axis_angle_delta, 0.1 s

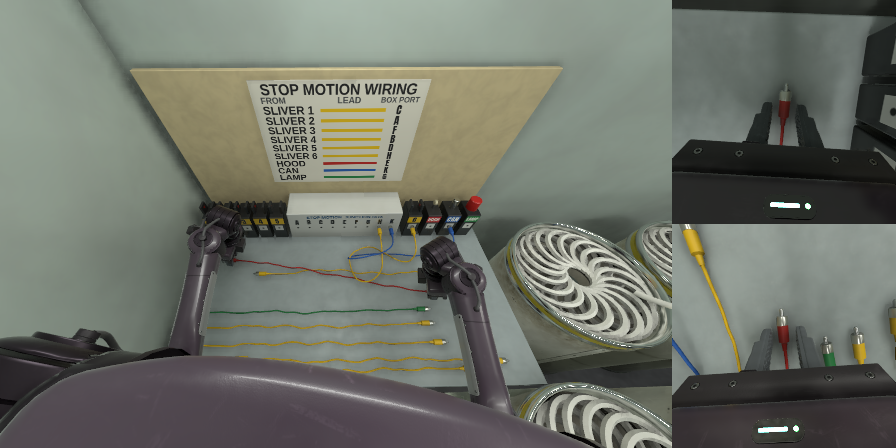R 433 -230 23, 0 -26 -97, -100 -1 0, 28. L 431 419 24, -3 26 -96, 99 13 0, 28. Base. Head 10 52. Camera 128 14 680, 61 11 -79, 17 -98 0

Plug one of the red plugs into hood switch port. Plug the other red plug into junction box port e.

right position: 0.0 -0.2 -0.7; rotation: -0.42 -0.07 -0.90 0.2
left position: 0.1 0.3 -0.7; rotation: -0.10 -0.27 -0.96 0.2
base: 0.0 0.0 0.0
